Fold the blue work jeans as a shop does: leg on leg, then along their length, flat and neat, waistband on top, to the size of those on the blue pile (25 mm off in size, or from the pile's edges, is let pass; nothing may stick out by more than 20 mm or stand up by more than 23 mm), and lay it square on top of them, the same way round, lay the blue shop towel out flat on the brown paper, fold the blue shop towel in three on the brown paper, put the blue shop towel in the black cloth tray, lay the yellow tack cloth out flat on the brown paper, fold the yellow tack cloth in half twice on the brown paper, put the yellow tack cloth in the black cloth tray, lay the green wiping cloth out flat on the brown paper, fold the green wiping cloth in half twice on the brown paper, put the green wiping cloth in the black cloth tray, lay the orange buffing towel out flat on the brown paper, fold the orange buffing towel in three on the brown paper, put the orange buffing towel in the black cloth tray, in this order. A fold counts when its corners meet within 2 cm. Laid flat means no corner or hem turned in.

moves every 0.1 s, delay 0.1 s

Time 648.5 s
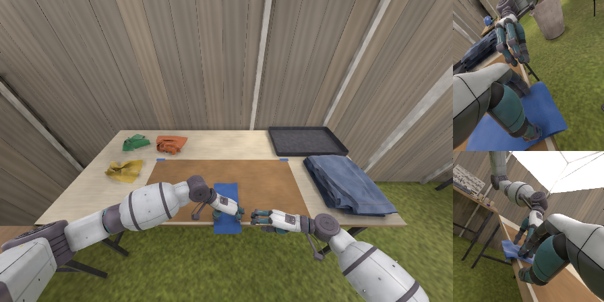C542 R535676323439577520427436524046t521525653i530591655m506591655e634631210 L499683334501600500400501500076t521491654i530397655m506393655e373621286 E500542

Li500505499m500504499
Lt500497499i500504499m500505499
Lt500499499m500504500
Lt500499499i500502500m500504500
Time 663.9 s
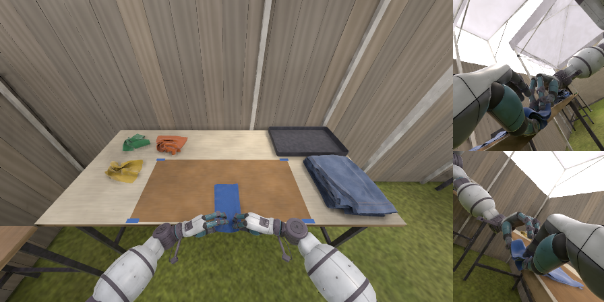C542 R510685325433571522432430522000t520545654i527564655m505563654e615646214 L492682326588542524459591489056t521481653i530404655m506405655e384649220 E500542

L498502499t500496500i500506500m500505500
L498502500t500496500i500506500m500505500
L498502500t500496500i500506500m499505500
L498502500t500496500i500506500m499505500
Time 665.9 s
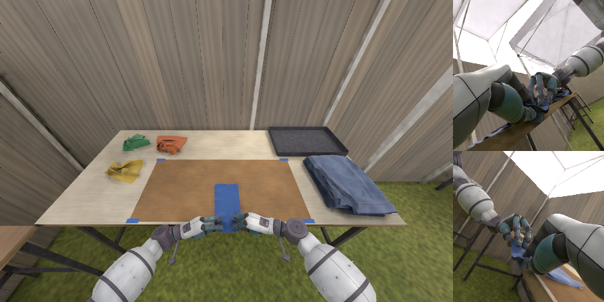C542 R510685325433571522432430522000t520545654i527564655m505563654e615646214 L489684325588542524459591489000t521456655i530436655m505434655e385649219 E500542

Lt500489497i500507498m501502499
Lt501479493i499513495m501505496
Lt503469489i499519492m501507495
Lt503468488i498521491m501509495
Li500521491
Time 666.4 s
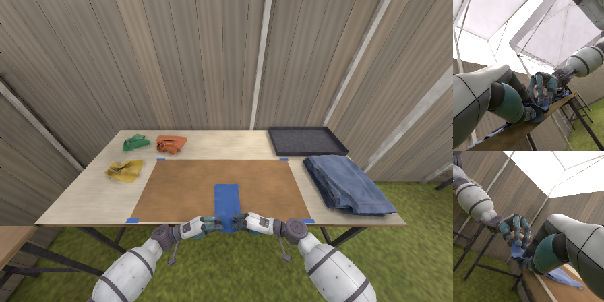C542 R510685325433571522432430522000t520545654i527564655m505563654e615646214 L489684325588542524459591489000t521456654i528436655m506436655e385649219 E500542

hold
Rt504527490i502482493m502494497
Rt502505497i502504500m501512501
Rt501478500i502531502m501531501
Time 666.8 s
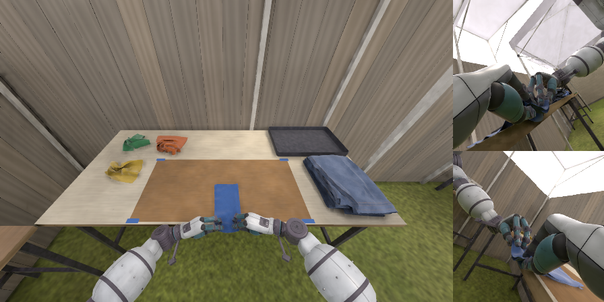C542 R510685325433571522432430522000t520545654i528564655m505563654e615646214 L489684325588542524459591489000t522455654i532437655m507436654e385649219 E500542

Rt500466499i500540499m500537501
Rt500464500i500539499m500526500
Rt500480499i500517498m500516499
Rt500493499
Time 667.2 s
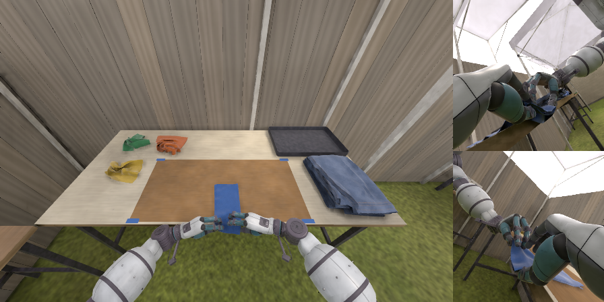C542 R510685325433571522432430522062t521517654i530600656m506598656e615646214 L489684325588542524459591489000t522455654i532437655m507436654e385649219 E500542

Rt500499500
hold
hold
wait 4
R504503501501500503500
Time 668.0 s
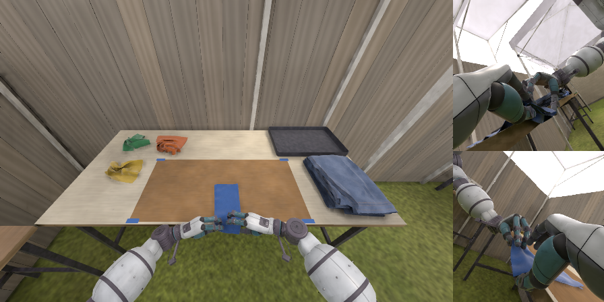C542 R510685325433571522432430522075t521511653i530605655m506605655e615646214 L489684325588542524459591489000t522455654i532437655m507436654e385649219 E500542

R509505501502500505500
R512505500501500506500
R512504500501499506500
R512504500502499506500e494504497
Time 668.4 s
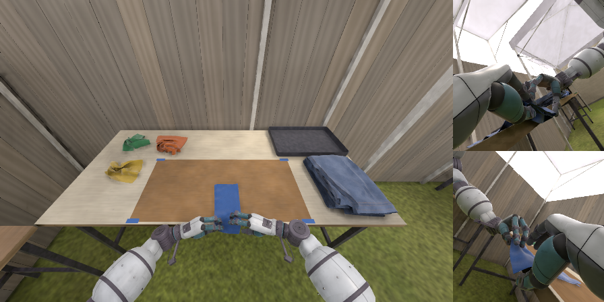C542 R513686326429566523437425521075t521511653i530605655m506605655e612648211 L489684325588542524459591489000t522455654i532437655m507436654e385649219 E500542

R512503501502499506500 L500500500
R510504500502499507500
R508503500503499508500
R502506499502499508500
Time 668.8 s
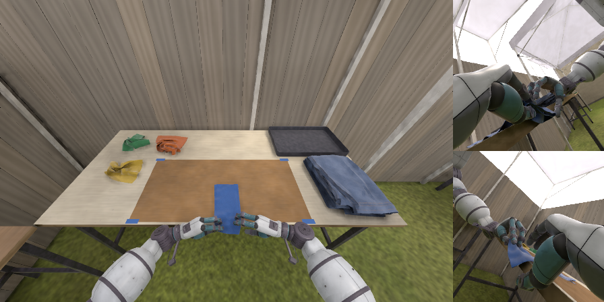C542 R518686325422558524445419517075t521511653i530605655m506605655e609650209 L489684325588542524459591489000t522455654i532437655m507436654e384649219 E500542

R497508500502498508500
R494509500502498509500
R494509500502498508500
R496506499501498505500
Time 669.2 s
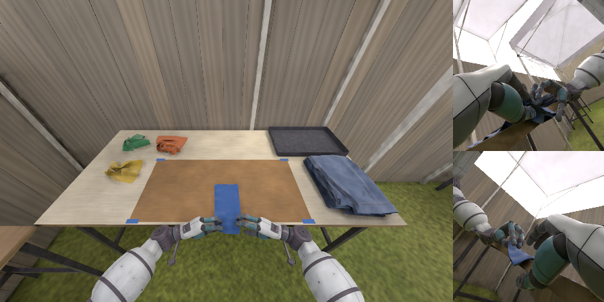C542 R517689325415546524456411513075t521511653i530605655m506605655e600654211 L489684325588542524459591489000t522455654i532437655m507436654e384649219 E500542

hold
hold
hold
R502500503500504500500 L500500497
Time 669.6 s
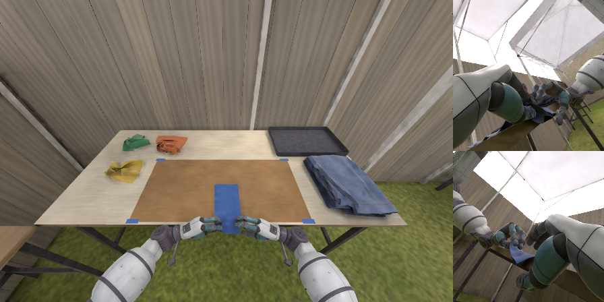C542 R516690325413542524459409511075t521511653i530605655m506605655e598655212 L489684325588542524459591489000t522455654i532437655m507436654e385649219 E500542

R504499505500509500500 L500500493
R505499505500511500500e493499482 L500499491e495496495
R505499505500512500500 L500499491
R504499506500512500500 L500499492
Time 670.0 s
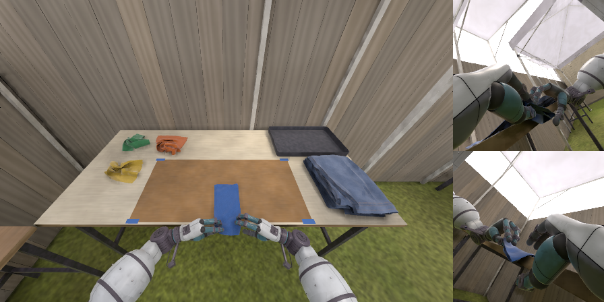C542 R518690327416542533461409516075t521511653i530605655m506605655e595656207 L489684322588542524459591489000t522455654i532437655m507437654e383649217 E500542

R504501505500511500500 L500501492
R502499503501507500500 L500499496
hold
L500500500
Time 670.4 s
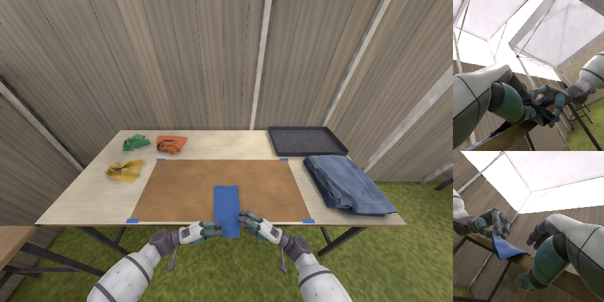C542 R520690330421542545463409521075t521511653i530605655m506605655e590656200 L489684320588542524459591489000t522455654i532437655m507437654e383648215 E500542

hold
hold
R500500500
R499500501
R496499502
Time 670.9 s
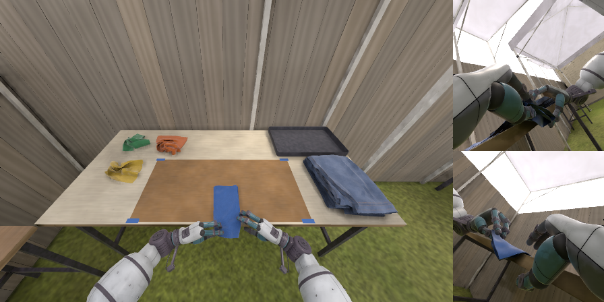C542 R520690330422542546463409521075t521511653i530605655m506605655e590656200 L489684320588542524459591489000t522455654i532437655m507437654e383648215 E500542

R493499503
R492498504
R493498504
R493498504
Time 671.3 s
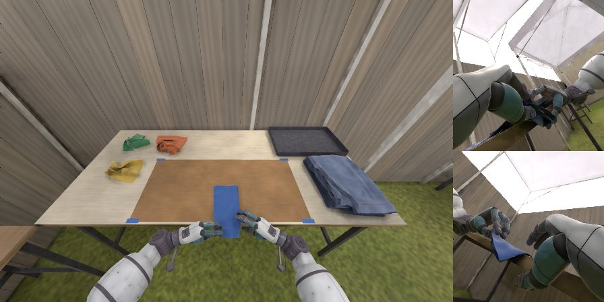C542 R517689332422542546464409521075t521511653i530605655m506605655e589657201 L489684320588542524459591489000t522455654i532437655m507437654e383648215 E500542

R493499504
R492499503e500501503
R490500501
R490500500
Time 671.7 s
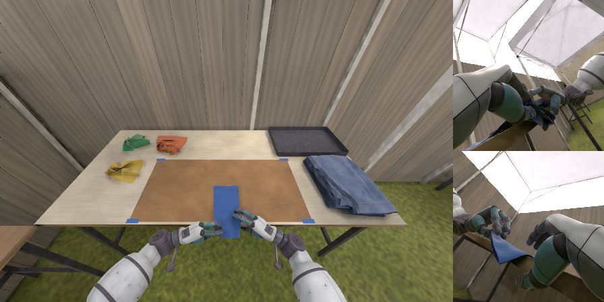C542 R513689333422542546463409521075t521511653i530605655m506605655e588658202 L489684319588542524459591489000t522455654i532437655m507437654e383648215 E500542

R490499500
R490500499
R490500500t500501500
R491500500
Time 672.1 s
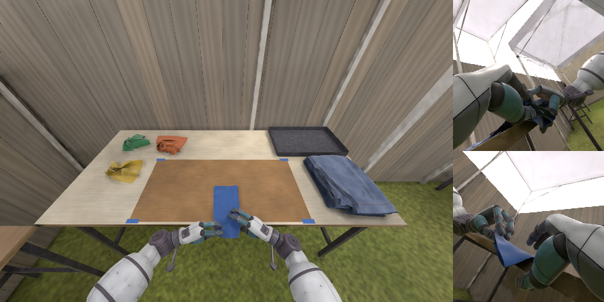C542 R509689333422542546463409521075t521510653i530605655m506605655e586658202 L489683319588542524459591489000t522455654i532437655m507437654e383648215 E500542

R492500500
hold
hold
hold
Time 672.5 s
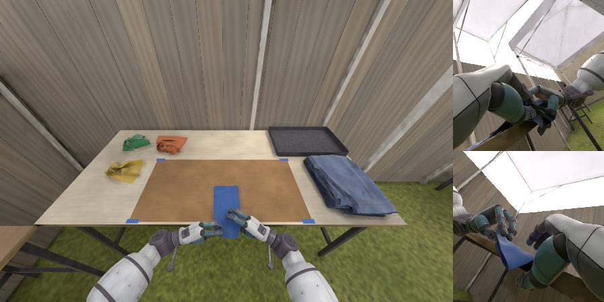C542 R506689333422542546464409521074t521511653i530605655m506605655e584659203 L489684319588542524459591489000t522455654i532437655m507437654e383648215 E500542

R499499497
R497499494
R497500492
R497500493
R497500494
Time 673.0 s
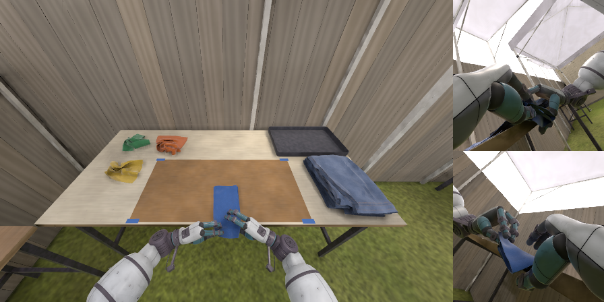C542 R505689331422542546463409521074t521511653i530605655m506605655e583659200 L489684319588542524459591489000t522455654i532437655m507437654e383648215 E500542

R497499493
R499497493e505497495
R500496494
R501495495
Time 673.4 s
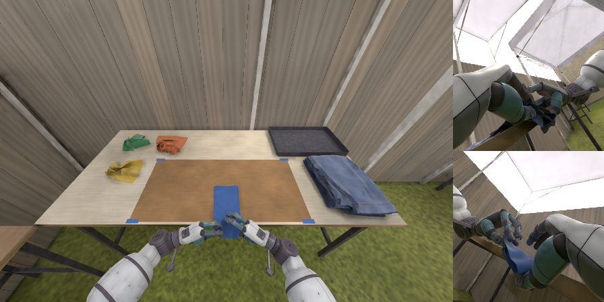C542 R504688328422542546463409521074t521511653i530605655m506605655e584658198 L489684319588542524459591489000t522455654i532437655m507437654e383648215 E500542

R500495495
R500494495
R500495495
R500495495
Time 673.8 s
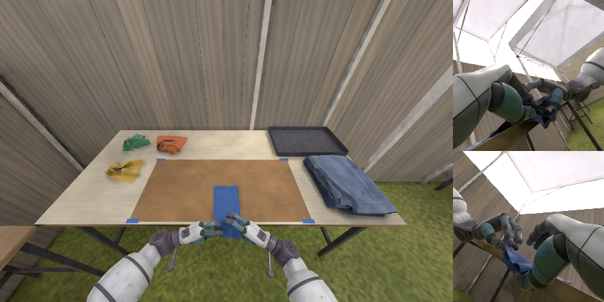C542 R504686326422542546463409521074t521511653i530605655m506605655e585657196 L489684320588542524459591489000t522455654i532437655m507437654e383648215 E500542

R500493496
R501493497
R501494497
R500494496
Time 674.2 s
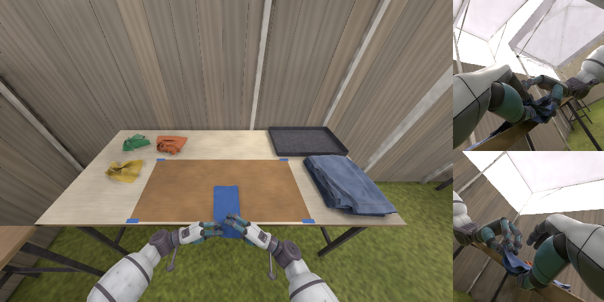C542 R505683324422542546463409521074t521511653i530605655m506605655e586656194 L489684320588542524459591489000t522455654i532437655m507437654e383648215 E500542

R500493496
R501493496
R501494497
R500496498
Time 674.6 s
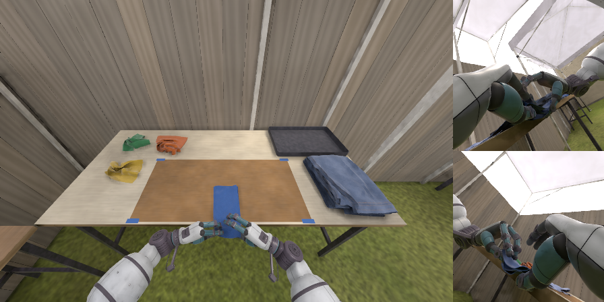C542 R505680322422542546463409521074t521511653i530605655m506605655e587655191 L489684320588542524459591489000t522455654i532437655m507437654e383648215 E500542

hold
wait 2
R501501500t500503500i500498500m500496500
R502502499500499500500t500504500i500496500m500495500
R502503499t500504500m500495500
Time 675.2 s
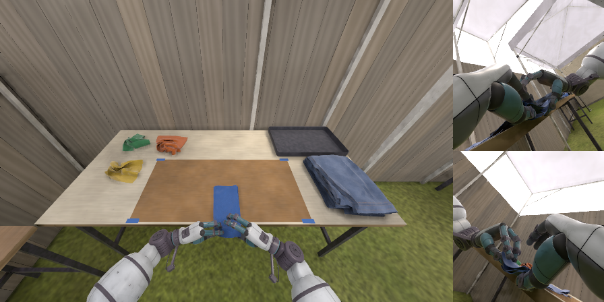C542 R505679322422542546463409521073t521511653i530605655m506605655e587655191 L489684320588542524459591489000t522455654i532437655m507437654e383648215 E500542

R501502500500499500500t500504500i500496500m500495500
R501502500t500504500i500496500m500495500
R501502500500499500500t500504500i500495500m500494500
R501503500t500504500i500495500m500494500
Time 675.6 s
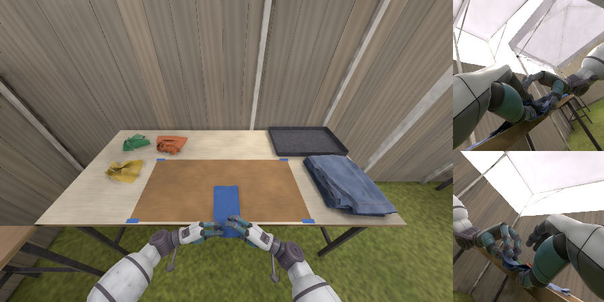C542 R505680321421542545463409521063t522516653i530600655m506598655e588655192 L489684320588542524459591489000t522455654i532437655m507437654e383648215 E500542

R502502500500499500500t500504500i500494500m500494500
R502502499t500504500i500494500m500494500
R502503499500499500500t500504500i500494500m500494500
R501503499t500504500i500494500m500494500
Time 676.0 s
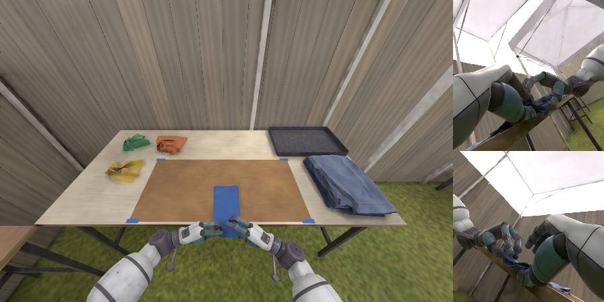C542 R506681321420542544463409520051t522521653i530593655m506591655e588655192 L489684320588542524459591489000t522455654i532437655m507437654e383648215 E500542

R501502499500499500500t500504500i500493500m500494500
R502502499t500505500i500493500m500494500
R502502500500499500500t500505500i500493500m500494500
R501502500t500505500i500493500m500494500e506499504
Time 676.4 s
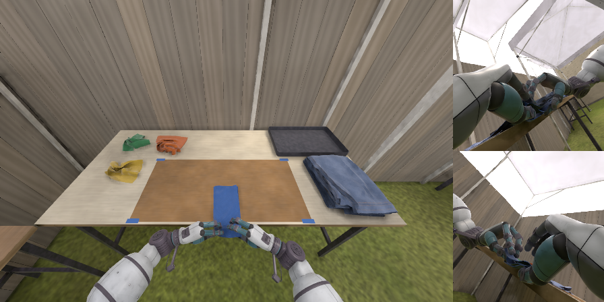C542 R507683321420542543463409520039t522525654i530585655m506583655e589655193 L489684320588542524459591489000t522455654i532437655m507437654e383648215 E500542

R501502499500499500500t499505500i500493500m500494500
R502503499t499506500i500493500m500494500
R502503499500499500500t500506500i500493500m500494500
R501502499t500506500i500493500m500494500
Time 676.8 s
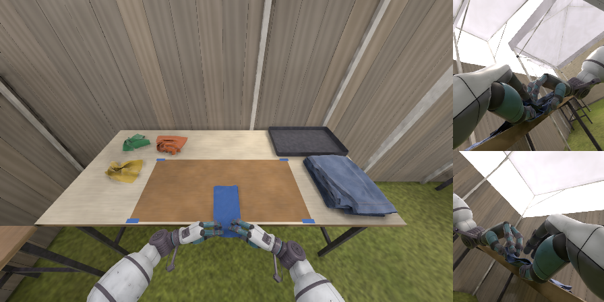C542 R507684320419542542463409519025t521531654i530576655m506576655e590655194 L489684320588542524459591489000t522455654i532437655m507437654e383648215 E500542

R501502500499499500500t500506500i500493500m500494500
R501502500t500506499i500493499m500494499
Rt500506499i500492499m500494499
Rt500506500i500493500m500494500
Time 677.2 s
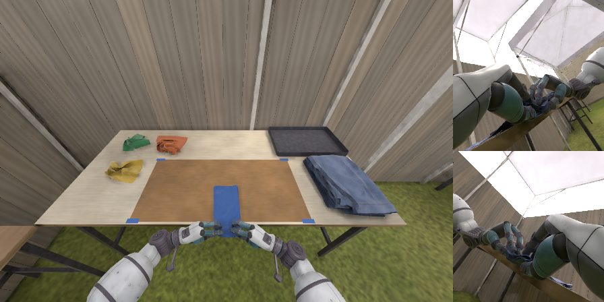C542 R508684320419542540463409519010t521538654i530568655m506569655e591655194 L489684320588542524459591489000t522455654i532437655m507437654e383648215 E500542

Ri500495499m500495500
Rt500504500m500495500
Rt500507499i500497499
Rt501513497i500493498m500496498
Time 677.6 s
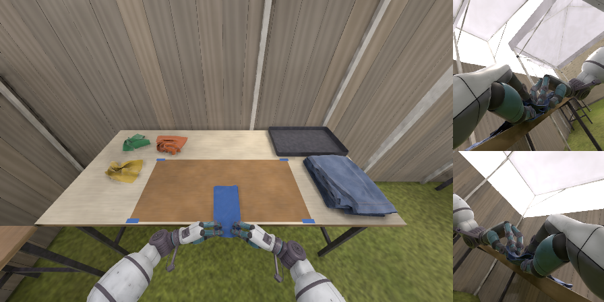C542 R508684320419542540462409519002t521540654i530561654m506563655e591655194 L489684320588542524459591489000t522455654i532437655m507437654e383648215 E500542

Rt502523493i499488495m501493496
Rt503531489i499481492m501490495
Rm501490495
hold
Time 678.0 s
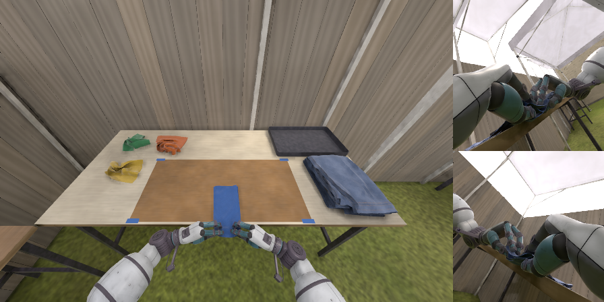C542 R508684320419542540462409519000t521543654i528563655m506563655e591655194 L489684320588542524459591489000t522455654i532437655m507437654e383648215 E500542

Rt504530489
R500499500500499499500 L500499500
R500494502500498497500 L499495502499500502500
R501489504499498496500 L499490505499500505500
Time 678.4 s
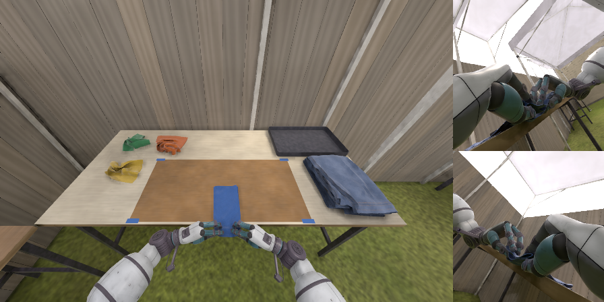C542 R508684320419543540462410519000t520542654i527562654m505562655e592654195 L489683320588542524459591489000t522455654i532437655m507437654e383648215 E500542

R501488505498497496500m502490495 L499488506499500506500
R501488505498497495500 L499488505498499505500
R500487505498497495500 L498488505498499505500
R501487505497497495500 L498488505499499505500m500507496
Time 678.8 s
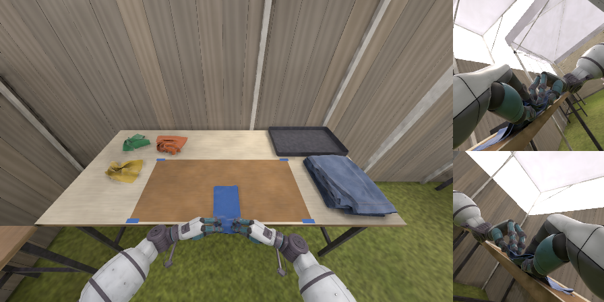C542 R508680322420549535455413519000t520542654i527562654m507562655e599652199 L489679322584549523453587487000t522455654i532436655m507437654e377644217 E500542

R502487505498496495500 L497488505499499505500e482488510
R502487506498497495500 L498487506499500505500
R502485508498497495500 L497486508498500506500
R502483510498498494500 L497483510498499506500
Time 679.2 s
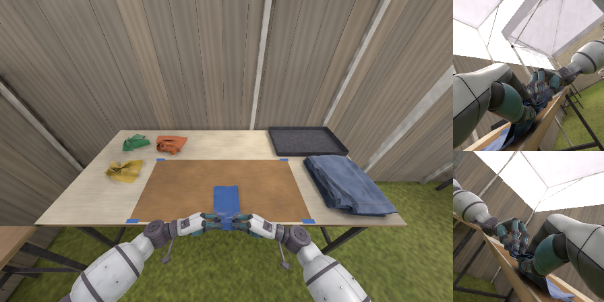C542 R508674323423556530448417520000t520542654i527562655m507562655e608649205 L488674324580556522446583485000t522454654i532436655m506438654e370639221 E500542

R502482511498499494500e525487523 L498481510499498506500
R503481511498499494500 L498481510499498506500
R504480511498498494500 L497481511498499506500
R503481511498498494500 L497481511498499506500
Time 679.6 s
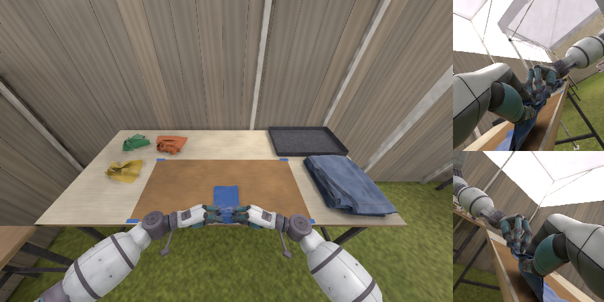C542 R508667328427563526440423521000t521542654i527563655m507562655e618645215 L488667328574563523439577482000t522453654i532435656m506437654e363633229 E500542

R504481512498499494500 L496480512499499506500e479475526
R504482511499499495500 L496482511499499506500
R504488507499499496500 L496488507499499504500
R504496502500500498500
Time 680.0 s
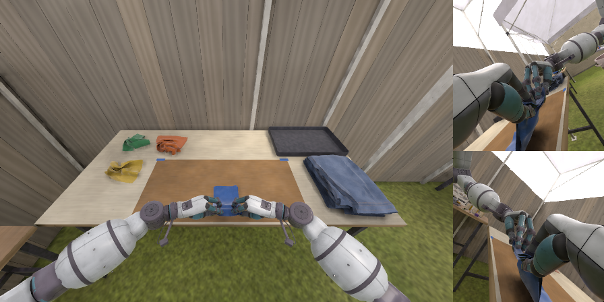C542 R508659332432570522434428522000t521542654i526563655m507562655e626639225 L489659332568570522434572479000t521452654i532434656m506437654e355624240 E500542

R504499500
hold
hold
hold
